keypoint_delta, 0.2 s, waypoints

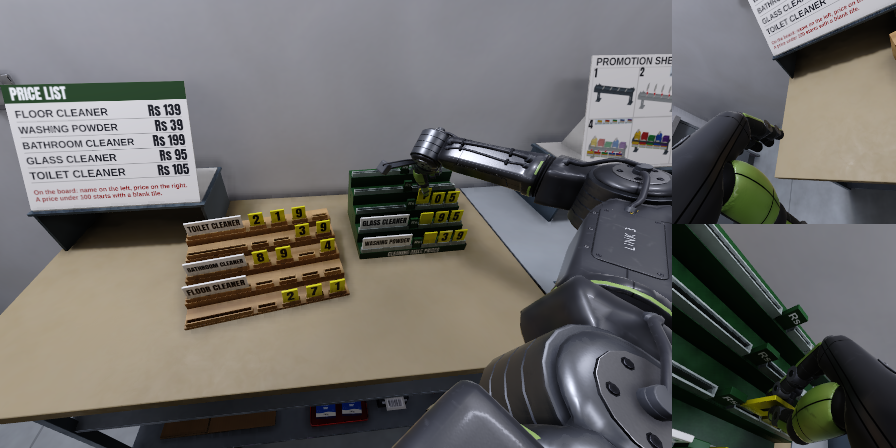R 246 417 643, 34 94 9, 2 -10 99, 1, tips 14 37 124, 24 50 126, 6 54 125, -10 43 56, -22 42 51. L -474 235 101, 0 100 0, 59 0 -81, 96, tips 15 12 123, 21 -106 124, 4 -106 125, -13 -107 122, -28 -104 102. Base. Head -36 40. Camera 570, 0 64 76, 100 0 0

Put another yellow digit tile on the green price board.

R501510500498500500498500500t504512496i499498499m500496498r500500500l500500500 L500500500499500500499500500 B500500500 E502500
